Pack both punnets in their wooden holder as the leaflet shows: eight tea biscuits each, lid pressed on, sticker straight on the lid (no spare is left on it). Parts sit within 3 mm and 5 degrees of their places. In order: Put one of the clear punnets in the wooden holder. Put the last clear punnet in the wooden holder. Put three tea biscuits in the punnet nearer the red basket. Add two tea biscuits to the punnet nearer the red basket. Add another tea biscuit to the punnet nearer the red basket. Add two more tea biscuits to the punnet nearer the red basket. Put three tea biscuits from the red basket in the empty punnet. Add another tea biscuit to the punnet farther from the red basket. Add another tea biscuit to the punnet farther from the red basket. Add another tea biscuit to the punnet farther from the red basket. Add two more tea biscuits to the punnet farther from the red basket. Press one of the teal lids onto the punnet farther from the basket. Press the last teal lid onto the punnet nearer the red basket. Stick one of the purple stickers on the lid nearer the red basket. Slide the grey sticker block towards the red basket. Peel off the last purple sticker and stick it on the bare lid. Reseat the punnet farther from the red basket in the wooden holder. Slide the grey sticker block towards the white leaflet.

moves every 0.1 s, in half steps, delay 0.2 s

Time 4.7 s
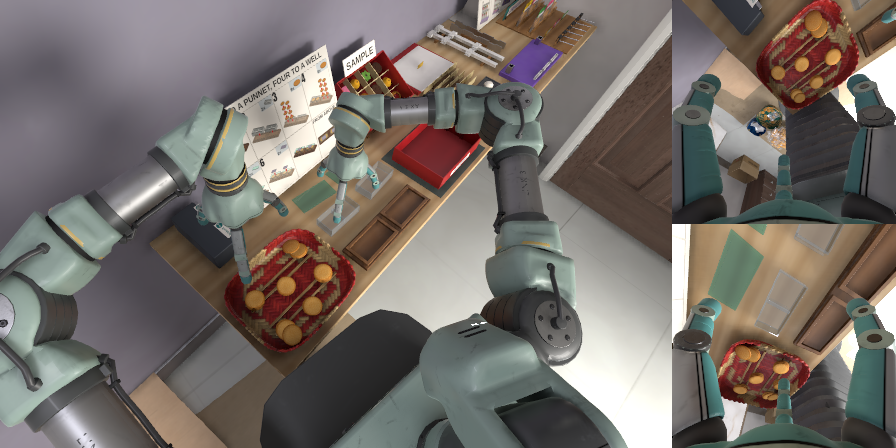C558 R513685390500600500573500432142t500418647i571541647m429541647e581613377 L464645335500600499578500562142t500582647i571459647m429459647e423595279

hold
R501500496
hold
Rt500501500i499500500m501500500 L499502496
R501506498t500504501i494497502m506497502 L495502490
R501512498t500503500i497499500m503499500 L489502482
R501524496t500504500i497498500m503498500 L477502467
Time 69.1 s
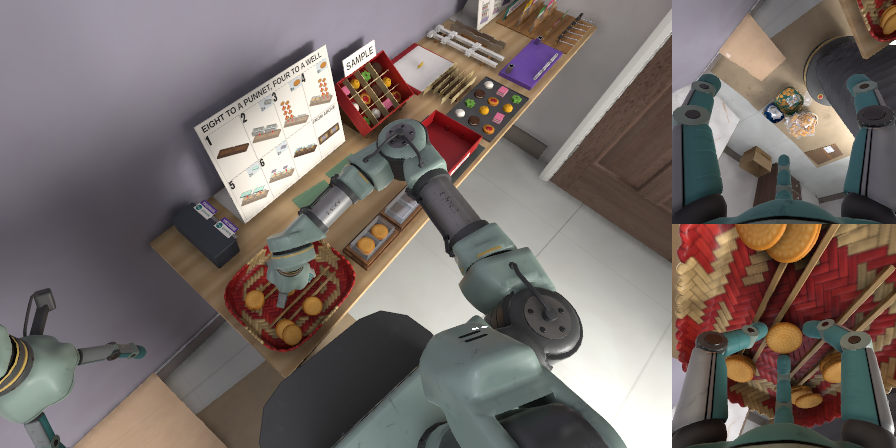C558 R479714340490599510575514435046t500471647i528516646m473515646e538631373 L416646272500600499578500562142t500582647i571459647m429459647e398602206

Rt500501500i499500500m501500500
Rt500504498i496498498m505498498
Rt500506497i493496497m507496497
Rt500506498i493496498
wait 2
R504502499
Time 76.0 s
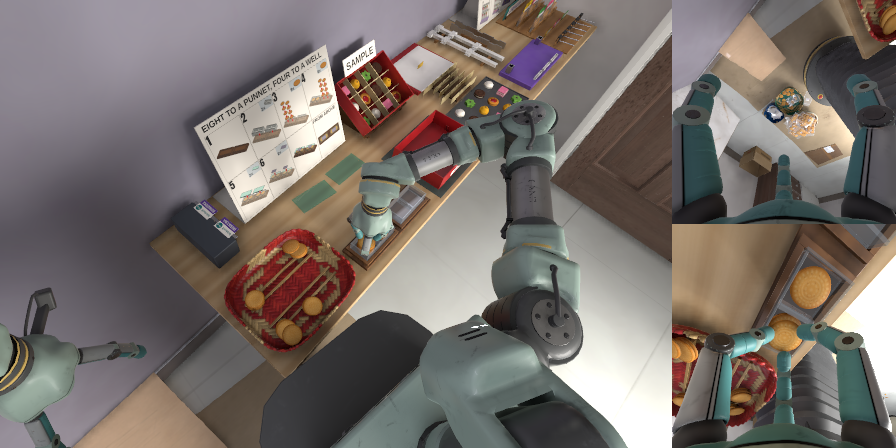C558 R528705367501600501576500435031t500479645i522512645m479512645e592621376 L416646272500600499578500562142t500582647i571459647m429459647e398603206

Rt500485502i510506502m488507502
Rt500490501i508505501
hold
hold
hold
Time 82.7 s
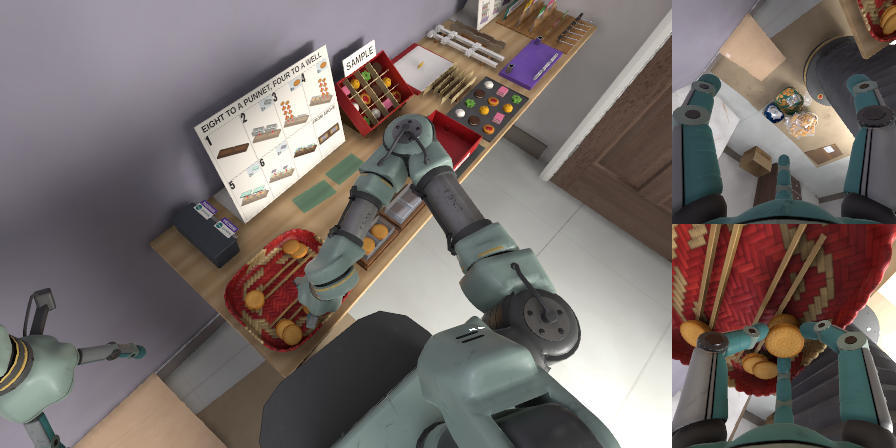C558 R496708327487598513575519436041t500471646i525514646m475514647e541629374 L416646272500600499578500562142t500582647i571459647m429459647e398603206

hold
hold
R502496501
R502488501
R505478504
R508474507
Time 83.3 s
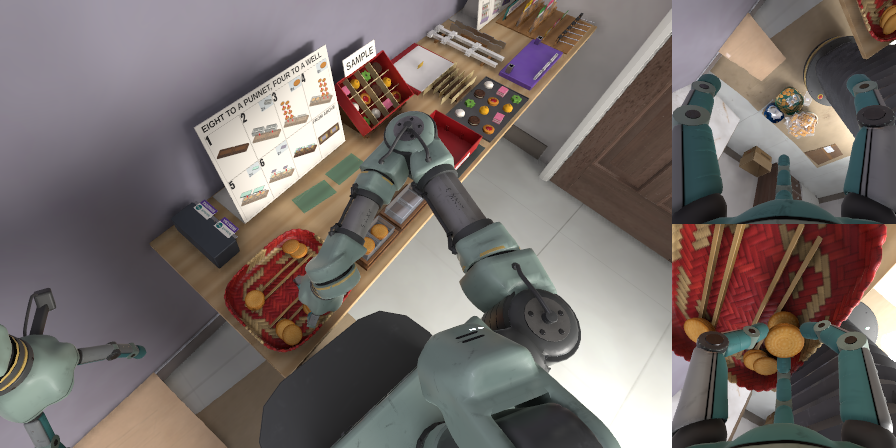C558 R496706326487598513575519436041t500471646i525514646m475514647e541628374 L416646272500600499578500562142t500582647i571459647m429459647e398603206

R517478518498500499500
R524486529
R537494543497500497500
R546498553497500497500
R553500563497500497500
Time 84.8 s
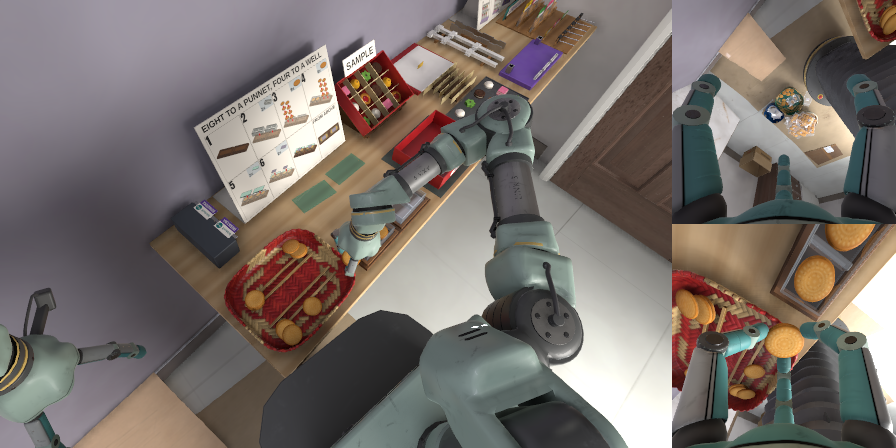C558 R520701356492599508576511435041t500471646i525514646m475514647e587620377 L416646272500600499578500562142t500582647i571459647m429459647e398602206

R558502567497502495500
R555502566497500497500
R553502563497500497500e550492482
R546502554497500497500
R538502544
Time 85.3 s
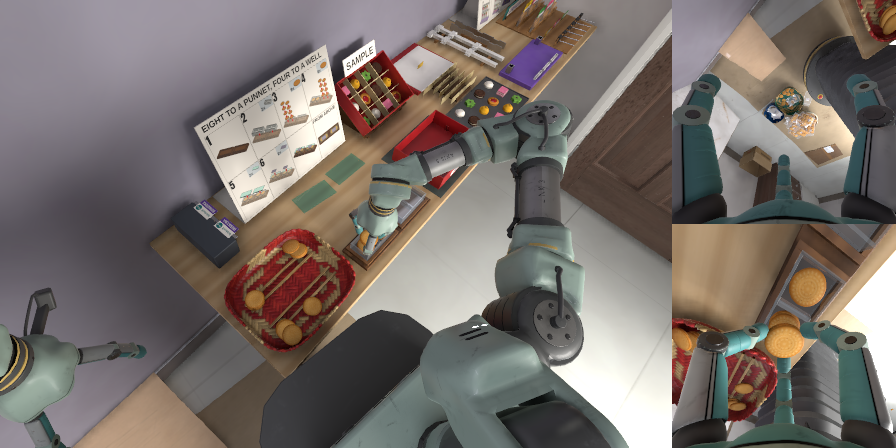C558 R531701370495600505575507435041t500471646i525514646m475514647e601620374 L416646272500600499578500562142t500582647i571459647m429459647e398602206

R529508533499500497500
R522514524
R513518513
R507518504
R502514501
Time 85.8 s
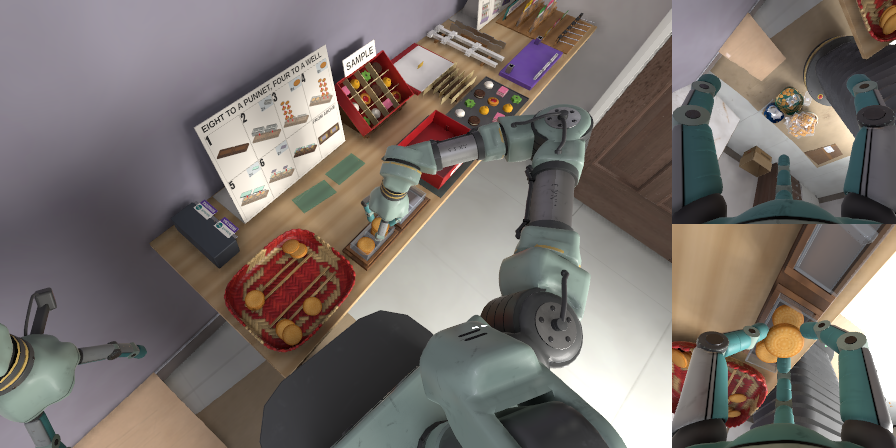C558 R537702377496600504576505435041t500471646i525514646m475514647e605620372 L416646272500600499578500562142t500582647i571459647m429459647e398603206

hold
Ri494495498m506495498
hold
hold
hold
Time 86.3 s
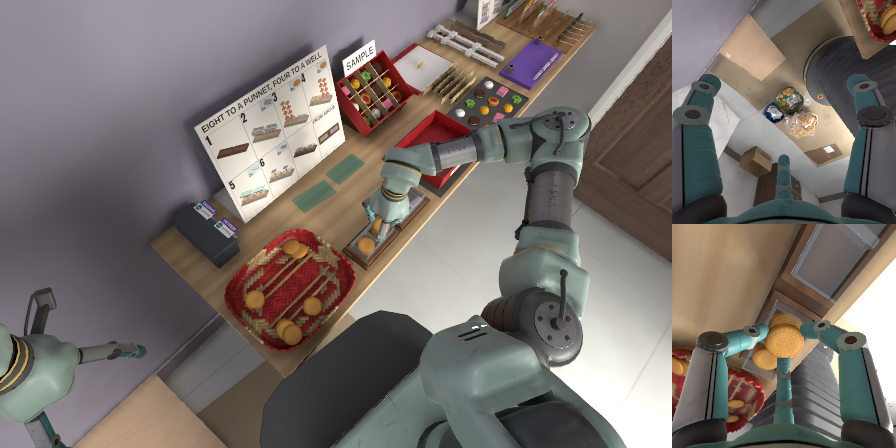C558 R538704378497600504576505435041t500471646i526514646m475514647e605621372 L416646272500600499578500562142t500582647i571459647m429459647e398603206

hold
R501502498
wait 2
Rt500503499i497498499m503498499
Rt500501500i499500500m501500500
Rt500498500i501501500m499501500
Rt500497500i502501500m497501500
Rt500496500i504502500m496502500
Rt500494500i505503500m494504500
hold
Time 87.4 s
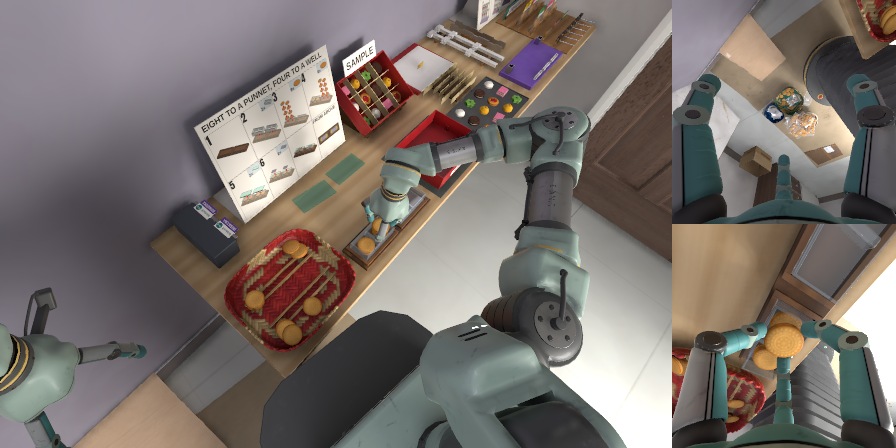C558 R537705378497600504576505435047t500468647i528515646m473515647e605621372 L416646272500600499578500562142t500582647i571459647m429459647e398603206

hold
Ri501501500
hold
Ri500501500
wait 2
R501494498
R499486497
R492478493
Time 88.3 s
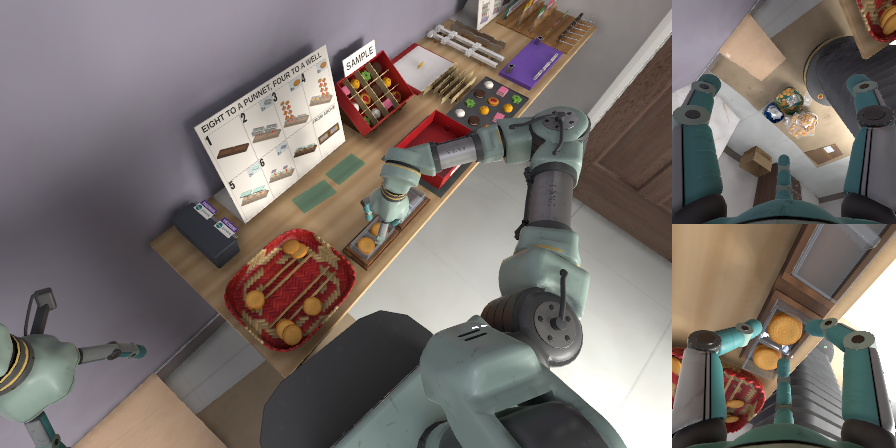C558 R537704378497600504576505435058t500463647i532518647m468518647e605621372 L416646272500600499578500562142t500582647i571459647m429459647e398603206

R480474485500504500500
R459480472498508499500
R439488460498512499500
R418496447498516499500
R402498437498520499500e386492529
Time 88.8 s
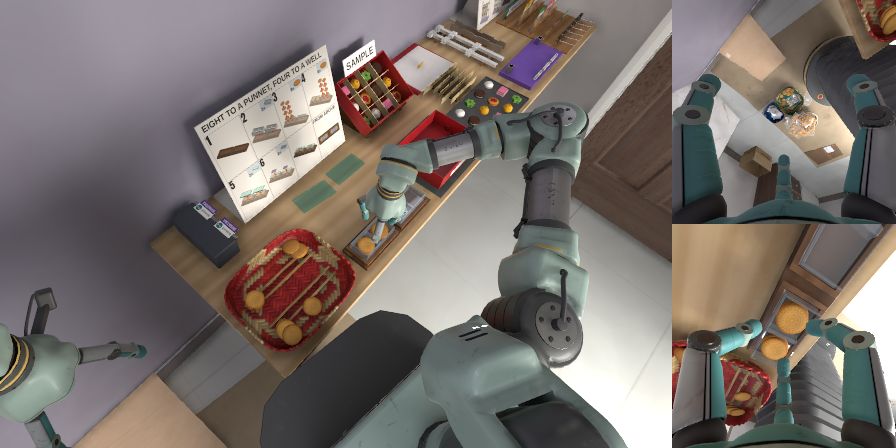C558 R532700375497600504573505432058t500463647i532518647m468518647e600619374 L416646272500600499578500562142t500582647i571459647m429459647e398603206

R392498430498522499500
R389498427498522499500
R387500426498522499500
R387502426498522499500
R387504426498522499500
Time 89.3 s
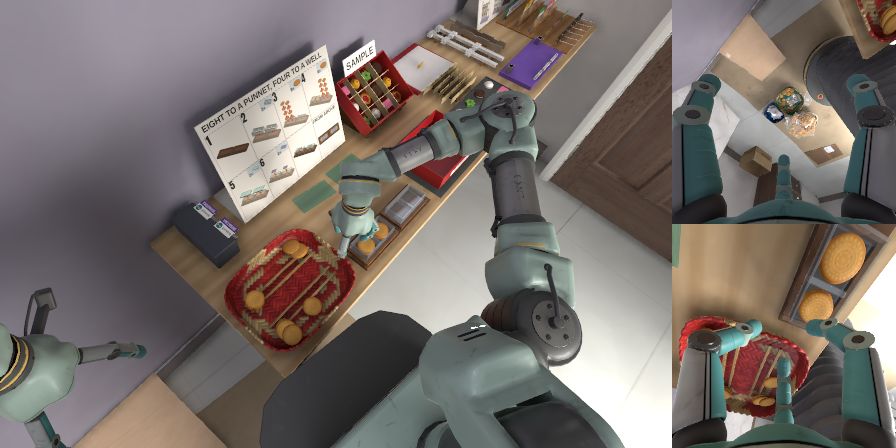C558 R511700362499600503563503423058t500463647i532518647m468518647e576618378 L416646272500600499578500562142t500582647i571459647m429459647e398603206

R387504426498522499500
R387504428498522499500
R389504427498524499500e366510472
R389502427497524501500
R389500427497522501500
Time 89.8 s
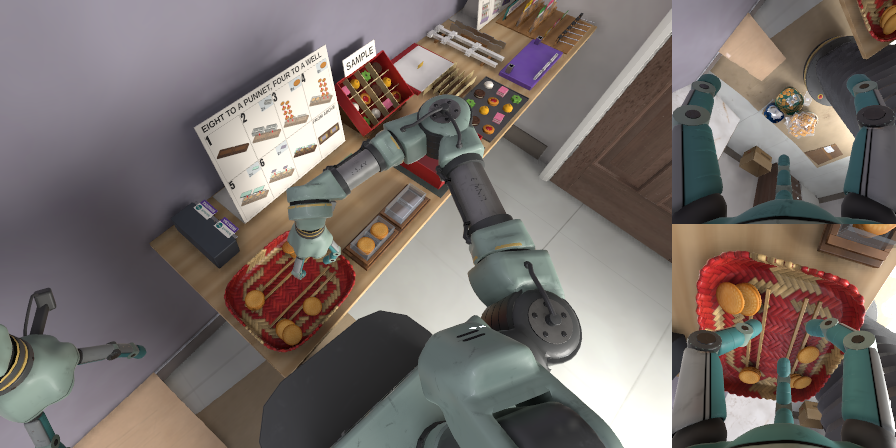C558 R488700348500600502550502414058t500463647i532518647m468518647e549621376 L416646272500600499578500562142t500582647i571459647m429459647e398603206

R394498430497520501500
R401498437500520500500
R417502446500518500500
R434508456500516500500
R455522469
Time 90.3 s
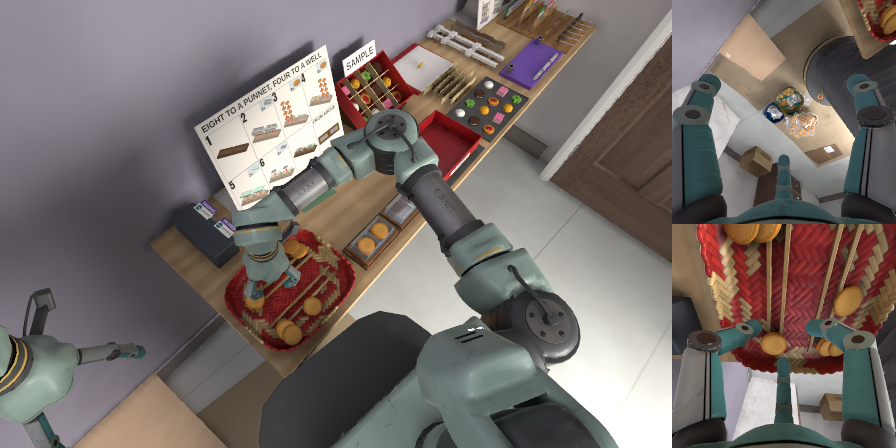C558 R467700334501600501537501407058t500463647i532518647m468518647e526623368 L415646272500600499578500562142t500582647i571459647m429459647e398603206

R473534481
R486538491499502502500
R496534494
R499524497
hold
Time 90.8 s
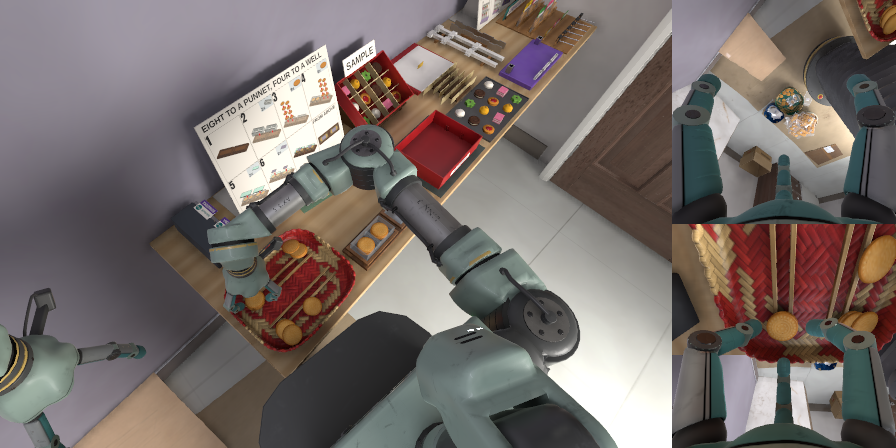C558 R461705330501600500533500406058t500463647i532518647m468518647e520628364 L416646272500600499578500562142t500582647i571459647m429459647e398603206

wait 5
R504500501
hold
hold
hold
R504500501500498500500
R504500499500494500500
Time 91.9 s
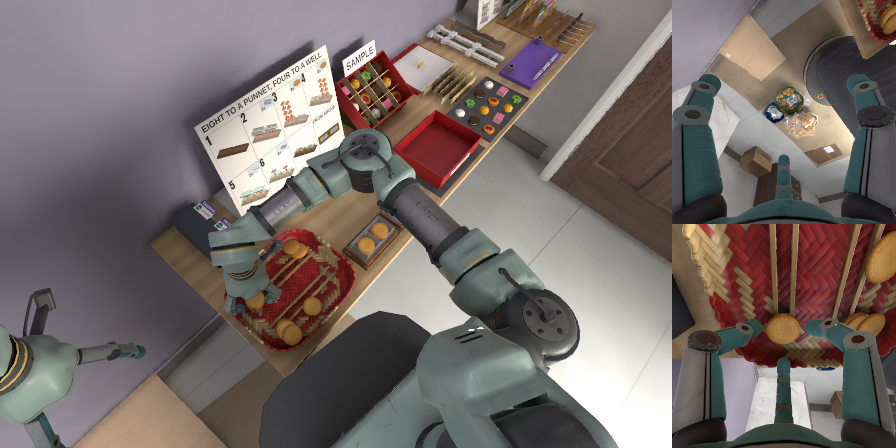C558 R461706330500600500533500406058t500463647i532518647m468518647e520629364 L416646272500600499578500562142t500582647i571459647m429459647e398603206

R503502499500488500500
R503502499500482500500
R503502499500474500500
R503502499501466498500
R503502499501460498500
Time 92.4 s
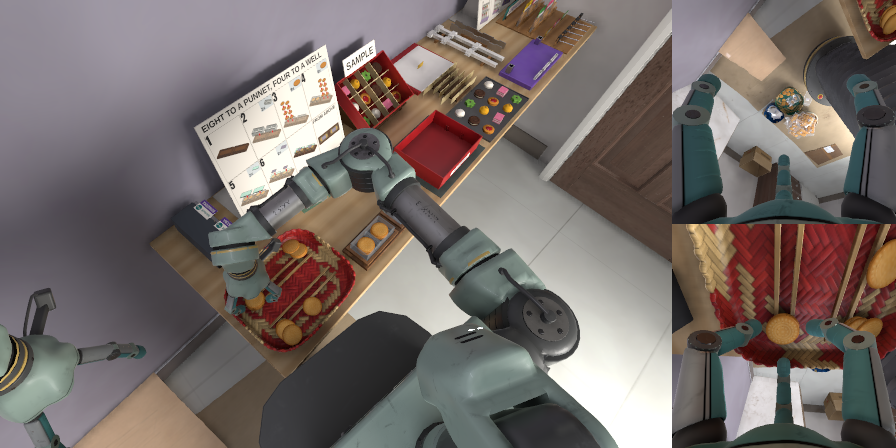C558 R461706330501600500541500409058t500463647i532518647m468518647e519629364 L416646272500600499578500562142t500582647i571459647m429459647e398603206

R503502499501456498500
R502502501501454498500
R502504501500454500500
R501504498500454500500
R503504499501454498500
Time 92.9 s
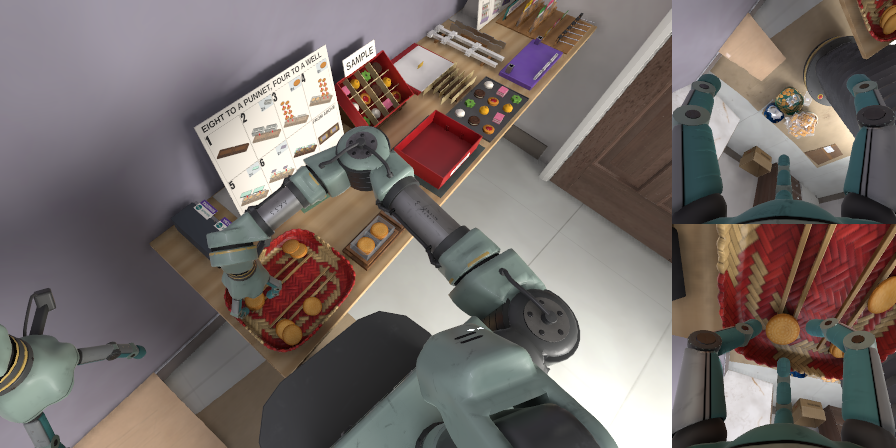C558 R461707330502600501566500425058t500463647i532518647m468518647e518627363 L416646272500600499578500562142t500582647i571459647m429459647e398603206

R503504499501452498500
R502502501501452498500
R502502501500452500500
R503502499500454500500
R503504499500456500500
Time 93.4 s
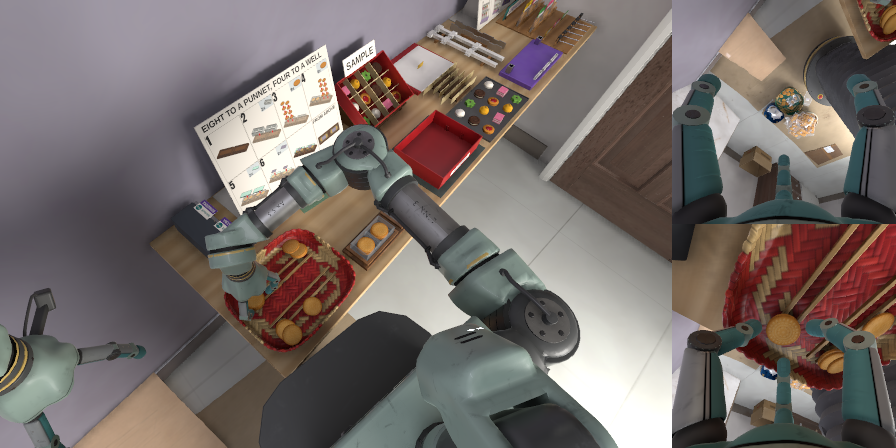C558 R461707330502600502586499450058t500463647i532518647m468518647e517625362 L416646272500600499578500562142t500582647i571459647m429459647e398603206

R503504499501458498500
R503504499503464499500
R503502499502470501500
R503502499500478500500
R503502499500484500500
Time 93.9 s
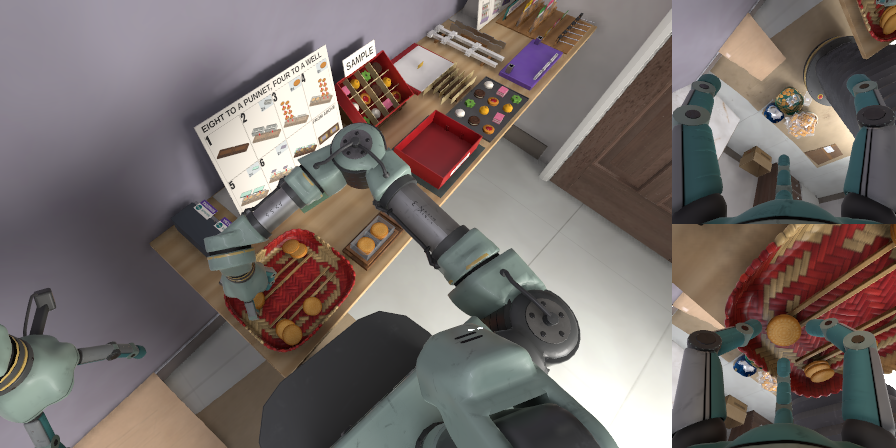C558 R461708330502600503596499473058t500463647i532518647m468518647e516624361 L416646272500600499578500562142t500582647i571459647m429459647e398603206

hold
hold
hold
hold
R504506501
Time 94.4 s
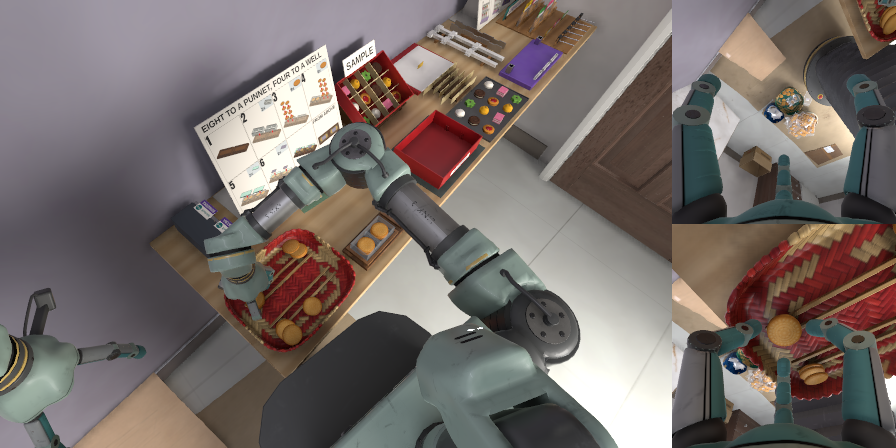C558 R461708330502600503598498482058t500463647i532518647m468518647e516623361 L416646272500600499578500562142t500582647i571459647m429459647e398603206

R504510501500502500500
R504518501
R504522499500504500500
R504524499
R504524499
R504522499500502500500
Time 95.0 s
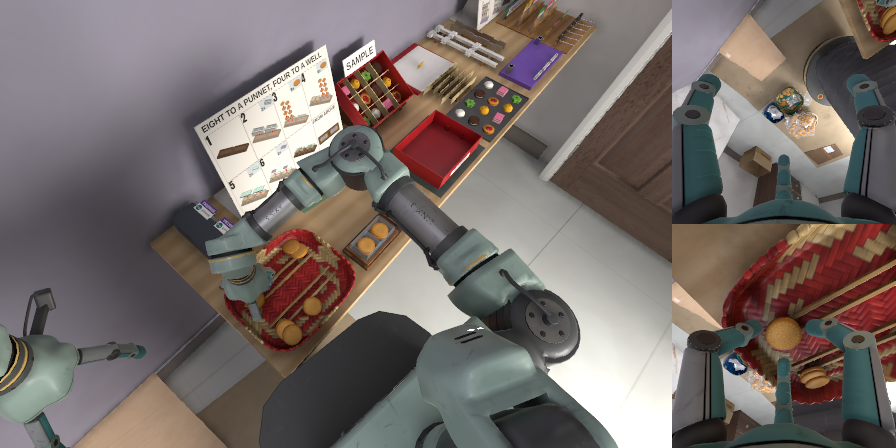C558 R461710331502600503598498480058t500463647i532518647m468518647e516624361 L416646272500600499578500562142t500582647i571459647m429459647e398603206

R504520499
hold
hold
hold
hold
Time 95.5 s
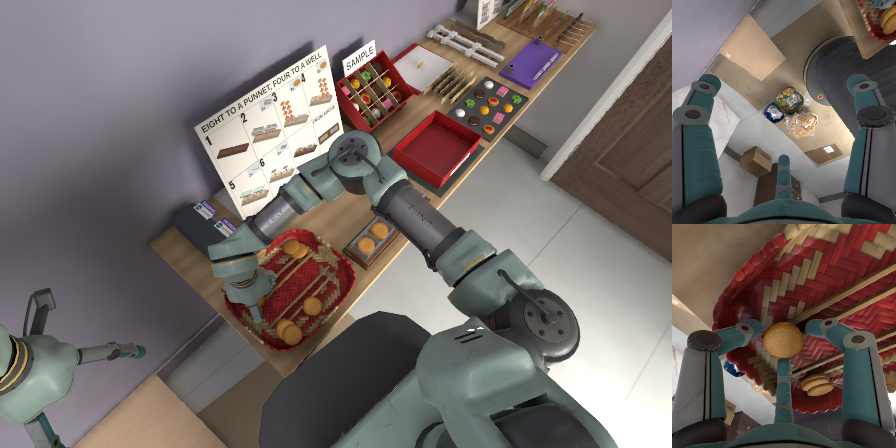C558 R461714330503600503598498479058t500463647i532518647m468518647e515627361 L416646272500600499578500562142t500582647i571459647m429459647e398603206

Rt500504500i497498500m504498500
Rt500505500i496498500m505498500
Rt500505500i496498500m505498500
Rt500505500i496498500m505497500
Rt500505500i496498500m504497500
Rt500501500i499499500m502499500
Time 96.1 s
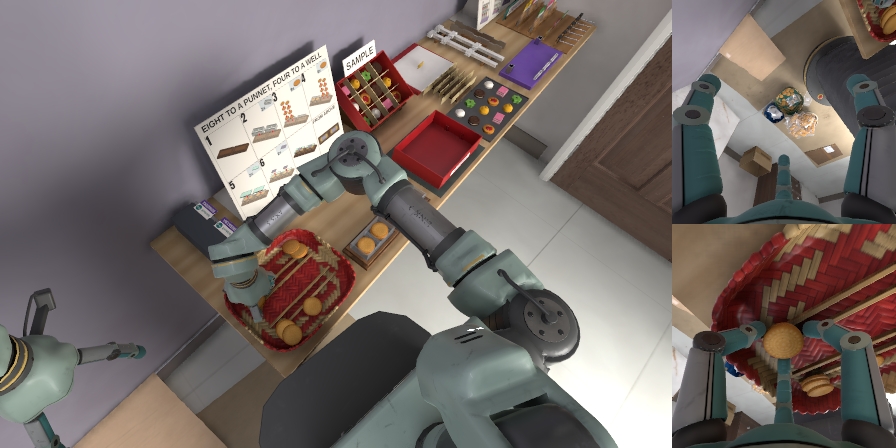C558 R461714330503600503598498479048t500468647i528516646m472516647e515627361 L416646272500600499578500562142t500582647i571459647m429459647e398603206

Rt500504499i495497498m506497498
Rt500505498i493496497m507496497
Rt500506498i492496498m508496497
Ri493496498m507496498
hold
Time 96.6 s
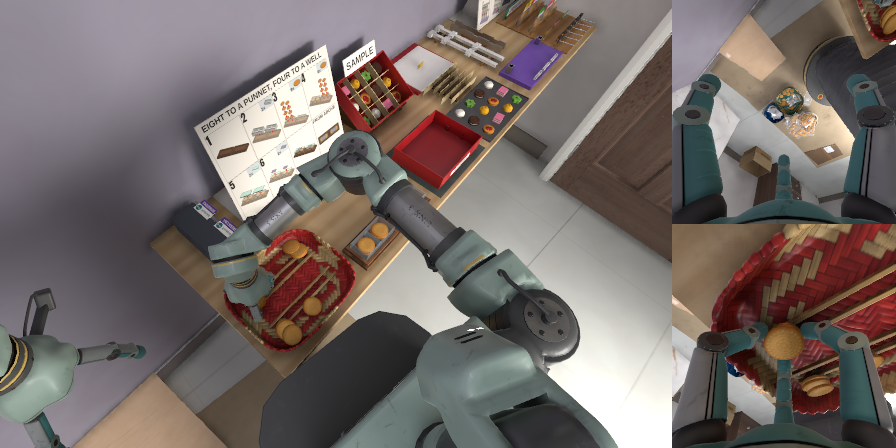C558 R461714330503600503598498479042t500471646i526515646m476514646e515627361 L416646272500600499578500562142t500582647i571459647m429459647e398603206

hold
R503496499
R503490499
R503482499
R503476499
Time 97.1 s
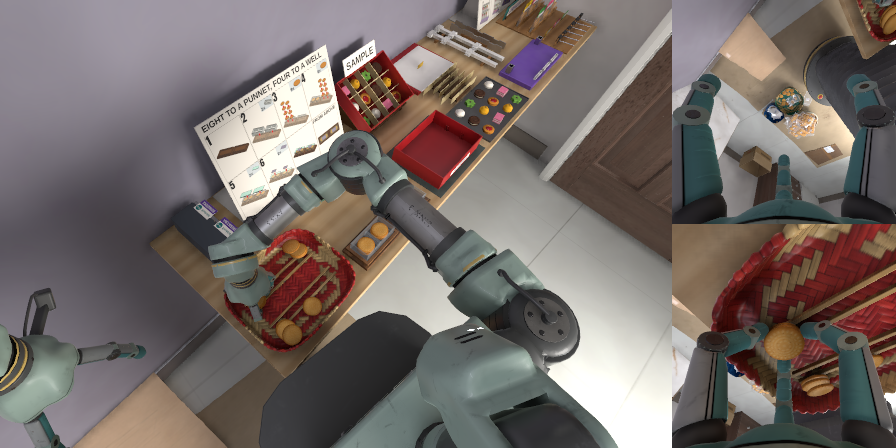C558 R461714330503600503598498479041t500471646i525515646m476514646e515627361 L416646272500600499578500562142t500582647i571459647m429459647e398603206

R503474499
R502472501
R502474501
R502478501
hold
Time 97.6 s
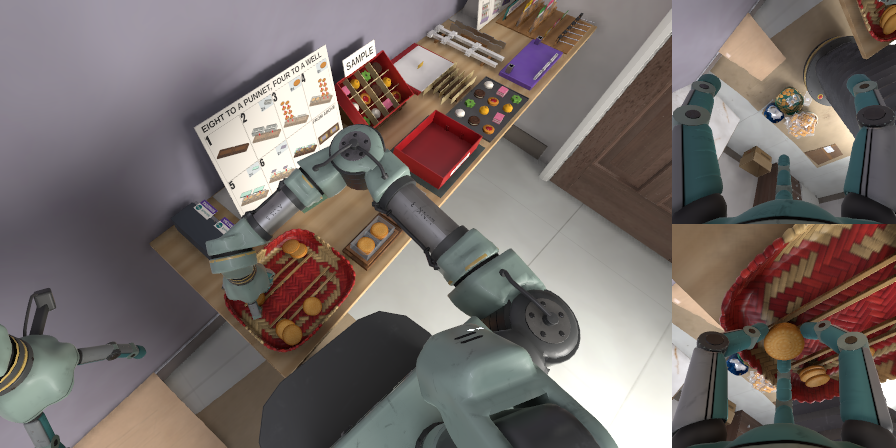C558 R461708330503600503598498479041t500471646i525515646m476514646e516623361 L416646272500600499578500562142t500582647i571459647m429459647e398603206

hold
hold
hold
R503494499499502502500
R503488499
R506478502499504502500
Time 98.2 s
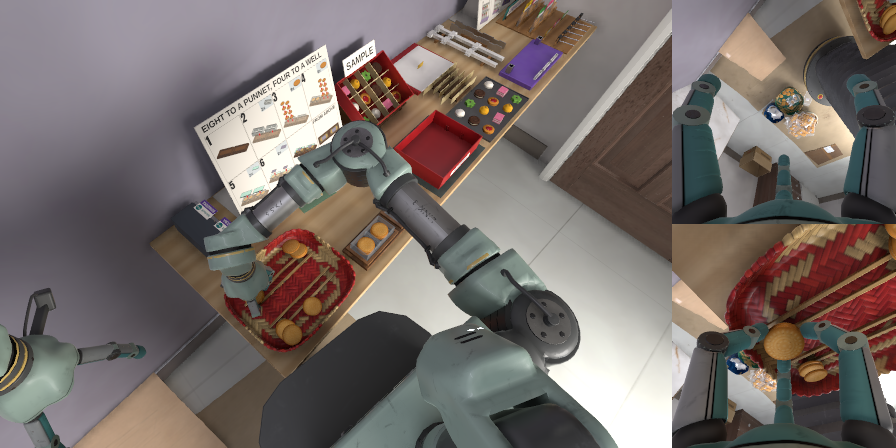C558 R461706330503600503598498479041t500471646i525515646m476514646e516622361 L416646272500600499578500562142t500582647i571459647m429459647e398603206

R511474504500504500500
R520476511500506500500
R529484520500506500500
R545492531499508502500
R557498539499508502500
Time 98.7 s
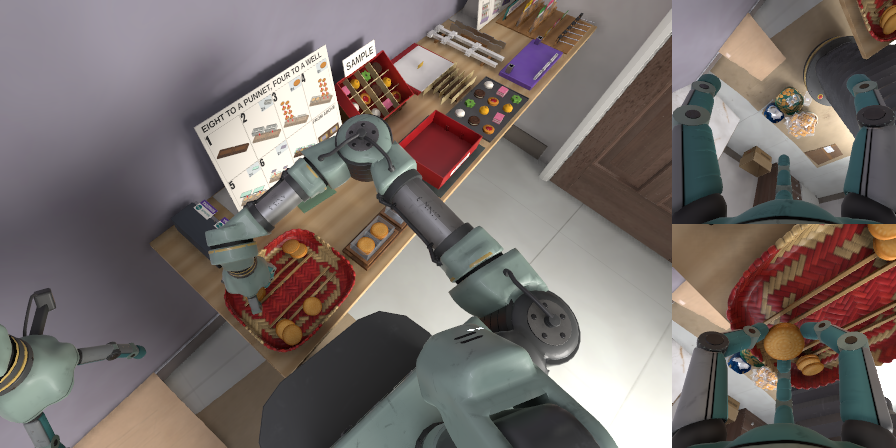C558 R463702332502600503597499476041t500471646i525515646m476514646e519619363 L415646272500600499578500562142t500582647i571459647m429459647e398603206

R572500550499510502500
R583500556500512500500
R591500563502514501500
R595500564502514501500
R595500564499514502500
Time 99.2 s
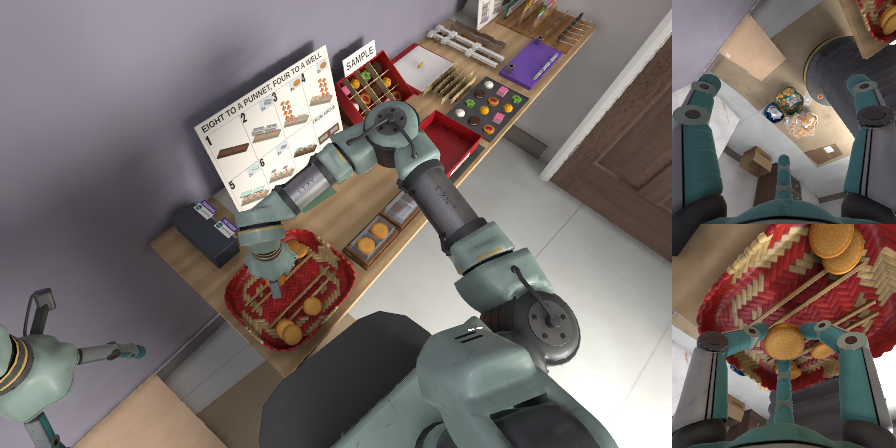C558 R477701342501600503595500469041t500471646i525515646m476514646e533618371 L416646272500600499578500562142t500582647i571459647m429459647e398603206

R596500562499514502500
R595502564499514502500
R595502564500514500500
R595502564500514500500e606492515
R595502564500514500500e608490509
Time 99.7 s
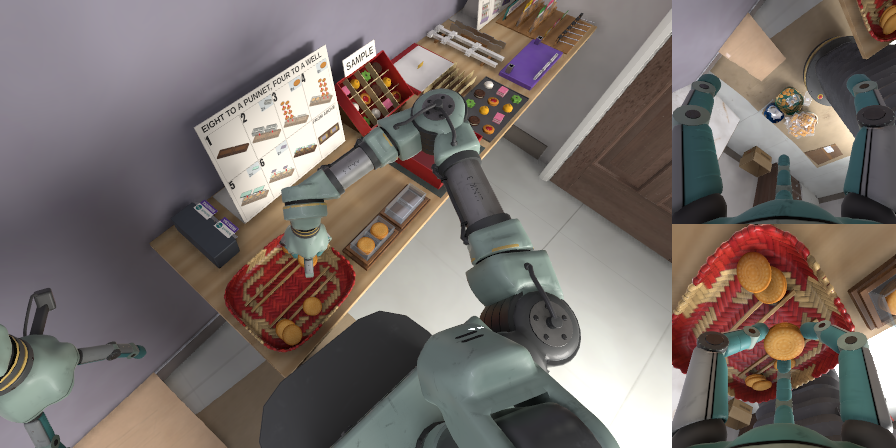C558 R495701354500600503592501460041t500471646i525515646m476514646e555617377 L416646272500600499578500562142t500582647i571459647m429459647e398603206

R597502565499514502500e610492504
R597504565499514502500
R597504565500514500500
R595504564502514501500
R595504564502514501500
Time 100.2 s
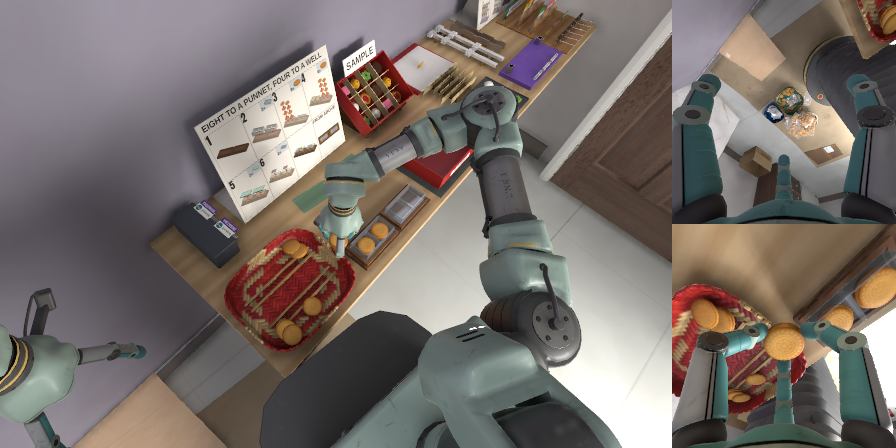C558 R513701367500600502587501452041t500471646i525515646m476514646e577616378 L416646272500600499578500562142t500582647i571459647m429459647e398603206

R595504564501514503500
R594502566499514502500m505496498
R594502566499514502500
R593502563500514500500
R592500561500514500500
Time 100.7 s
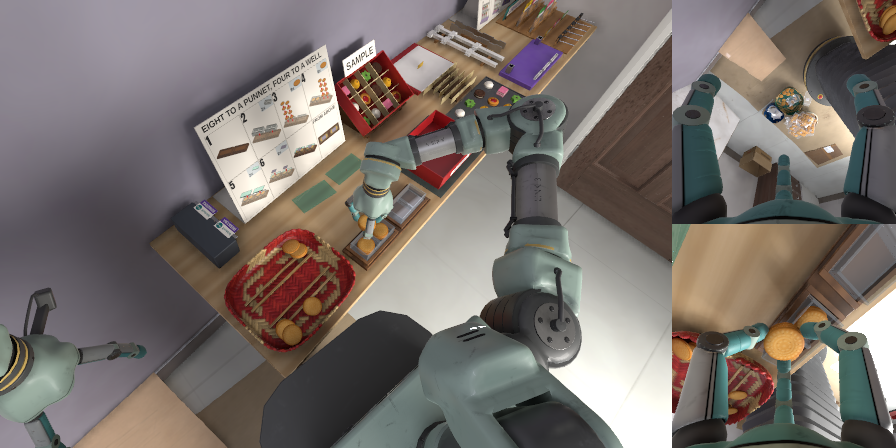C558 R532702381499600502582503443041t500471646i525515646m476514646e598618374 L416646272500600499578500562142t500582647i571459647m429459647e398603206

R583500556502512501500
R575500549502512501500
R561502540500510500500
R549502530500508500500
R535508522
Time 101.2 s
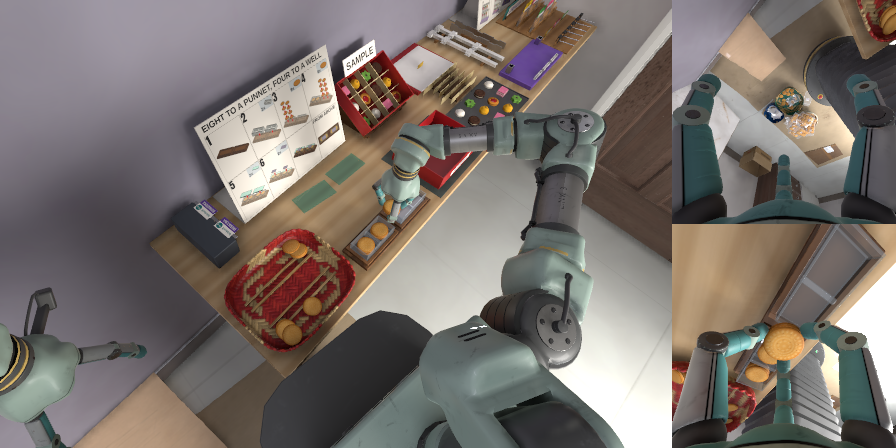C558 R547702392498600503577503437041t500471646i525515646m476513646e611620369 L416646272500600499578500562142t500582647i571459647m429459647e398603206

R525512514
R516516509
R510518503
hold
hold
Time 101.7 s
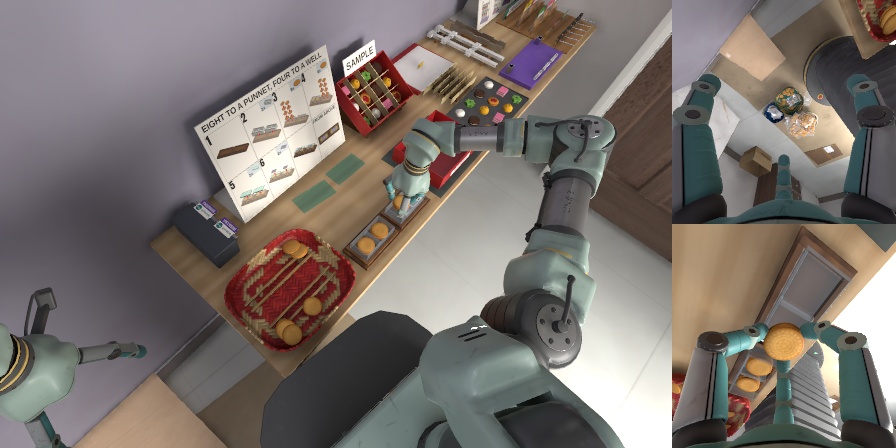C558 R552703395498600503576503435041t500471646i525515646m476513646e614621367 L416646272500600499578500562142t500582647i571459647m429459647e398603206

R501504498
hold
hold
Ri494495498m506497498
hold
hold
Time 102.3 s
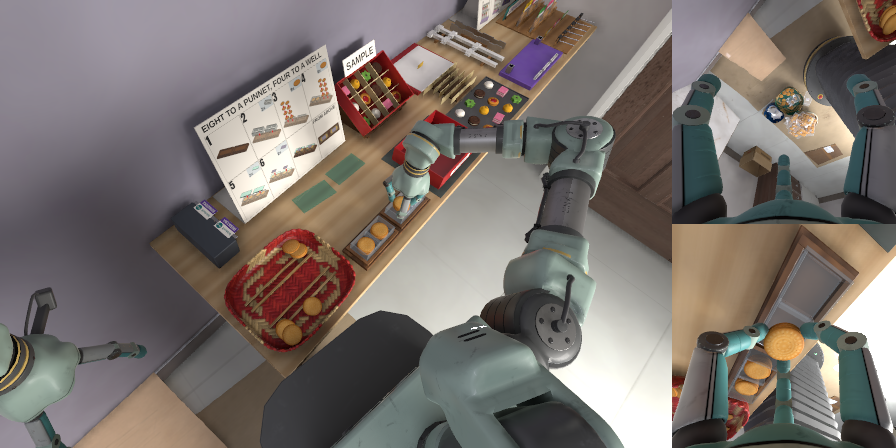C558 R552704395498600503576503435041t500471646i525515646m476513646e614622368 L416646272500600499578500562142t500582647i571459647m429459647e398603206

hold
R499500497
hold
hold
R501502498
hold
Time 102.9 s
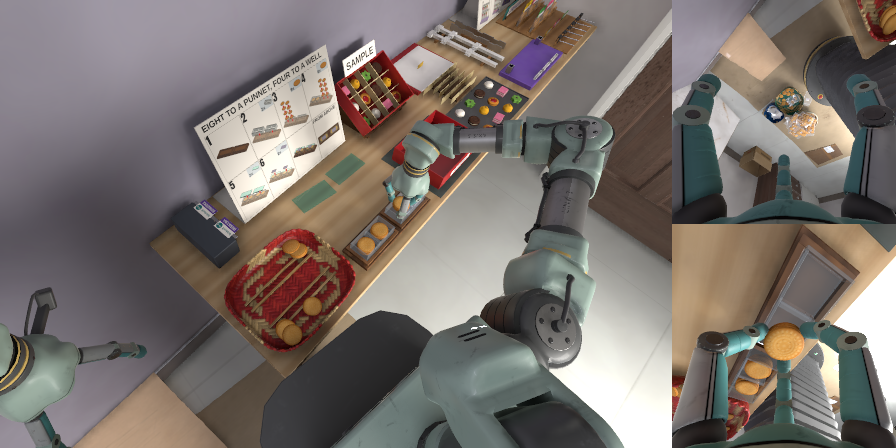C558 R552704395498600503576503435041t500471646i526514646m476514646e614622368 L416646272500600499578500562142t500582647i571459647m429459647e398603206

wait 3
R501500498503502497500
R501500498504502495500
R500500500504500493500
R500500500505500491500
hold
R501502498502500494500
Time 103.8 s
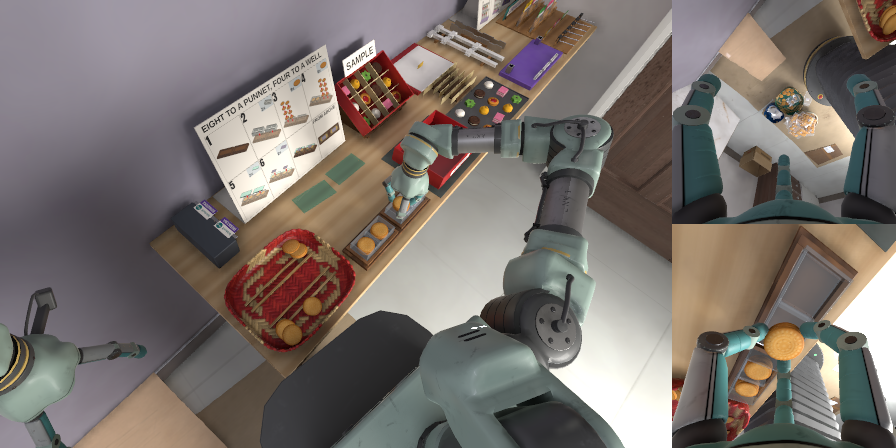C558 R552704395501600504576502434041t500471646i526514646m476514646e613621368 L416646272500600499578500562142t500582647i571459647m429459647e398603206

R503502499
hold
hold
hold
Rt500504499i495497499m504497499
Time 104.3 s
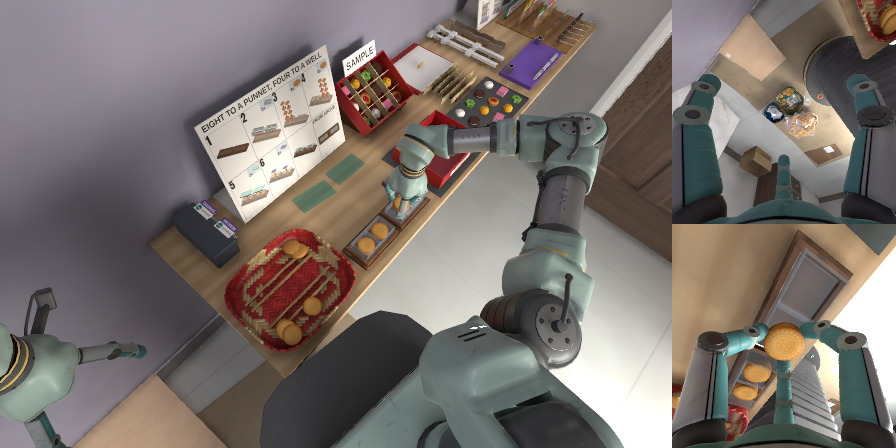C558 R552704395504600505576500435041t500471646i526514646m476514646e611621369 L416646272500600499578500562142t500582647i571459647m429459647e398603206

Rt500501500i498499500m501499500
Rt500499500i501500500m499500500
Rt500498500i502501500m498501500
Rt500497500i503502500m497502500
Rt500496500i504502500m496502500
Ri502501500m497502500
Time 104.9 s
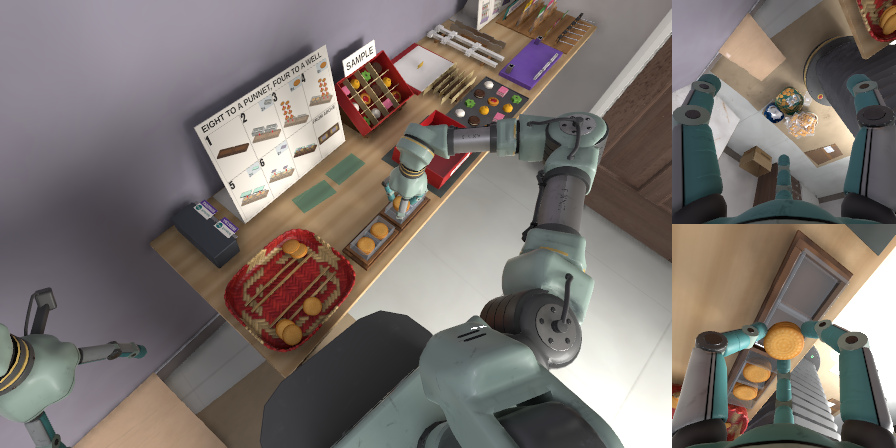C558 R552704395504600505576500435046t500469647i528515647m474515647e611621369 L416646272500600499578500562142t500582647i571459647m429459647e398603206

hold
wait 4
R501494498
R499486497
R493478489502500501500m499501500
R483474476i500501500
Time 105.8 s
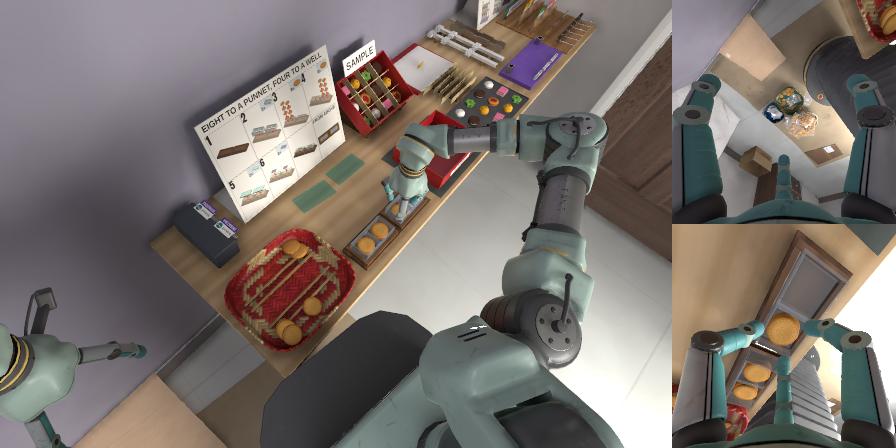C558 R552703395504600505576500435052t500466647i530516647m471516647e611620369 L416646272500600499578500562142t500582647i571459647m429459647e398603206

R468480456501500503500m499501500
R452488439501500504500t500499500
R440496420501500504500
R429500406503500505500i501500500
R420500397502500507500
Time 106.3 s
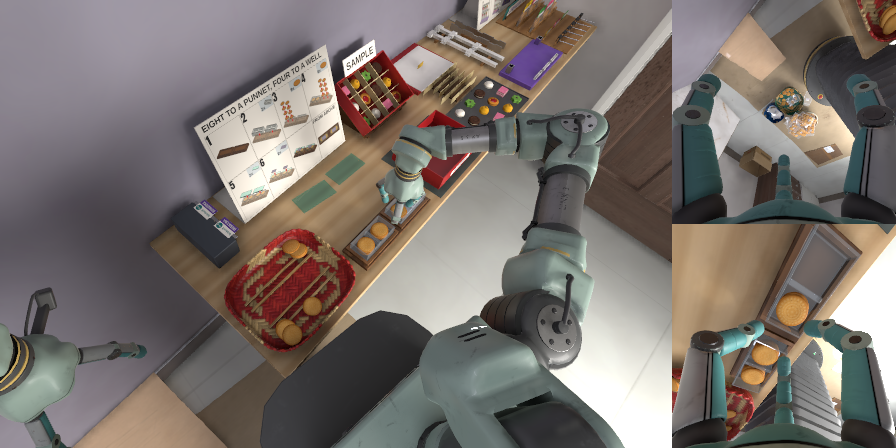C558 R545700387503600506576502435053t500465647i530517647m470517647e609619370 L416646272500600499578500562142t500582647i571459647m429459647e398603206

R417502393502500507500
R415500393499498508500
R417500393500498506500
R417500393500498506500
R415500393502500507500e381502525
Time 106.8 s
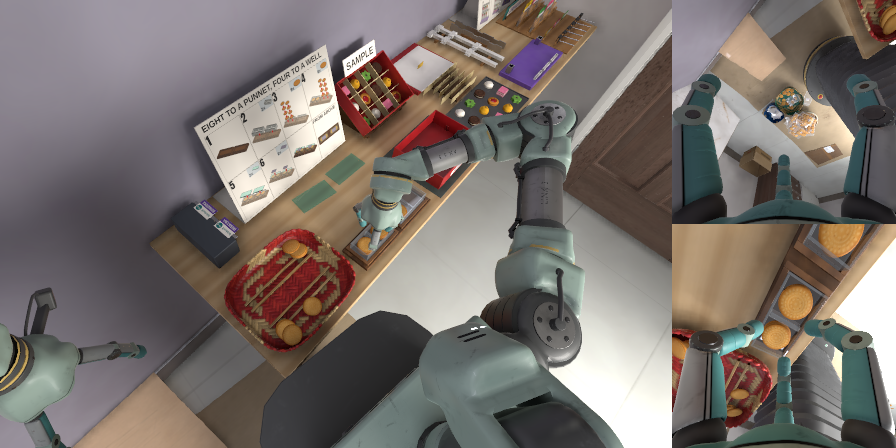C558 R529700367499600508576506435054t500465647i530517647m470517647e595620375 L416646272500600499578500562142t500582647i571459647m429459647e398603206

R415502393501500509500e372504518
R415502393501500509500e366506512
R417502392499500508500e363512502
R420502395500500506500
R425500400500500506500
